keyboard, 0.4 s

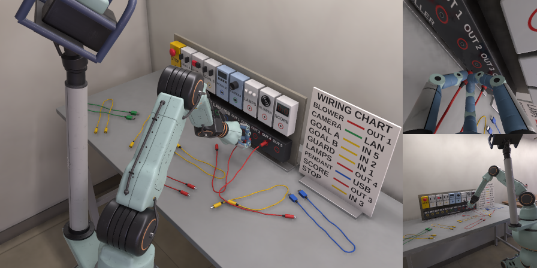R 168 960 1289, 65 60 46, 74 -39 -55, 3, tips 0 -12 145, 2 1 140, -11 7 145. Base. Camera 1044, 0 59 81, 100 1 0

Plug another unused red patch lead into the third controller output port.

> d4 f1 w3 x3 thumb 0 -3 1 index 3 3 1 middle -4 2 2
